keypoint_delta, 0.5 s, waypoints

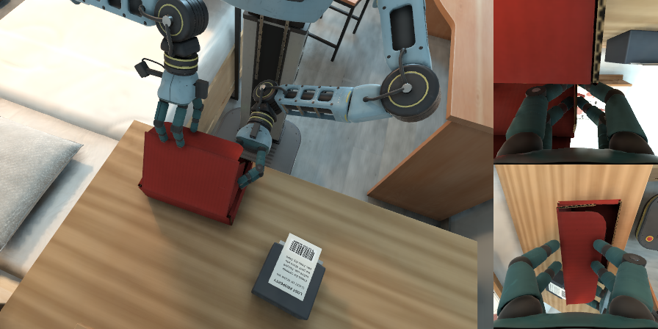R -122 507 337, -13 91 -40, 29 42 86, 47, tips 19 -30 131, 19 33 131, -19 32 131, -19 -31 131. L 6 587 263, -33 17 -93, 94 0 -34, 0, tips 19 8 130, 19 -8 131, -19 -9 131, -19 7 131. Base. Camera 699, 4 89 46, 100 -4 0

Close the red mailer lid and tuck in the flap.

R500501499498498496501502504t500500500i500501500m500499500r500500501 L499500500526500491476500508t500513500i500487500m500486500r500516500 B500500500
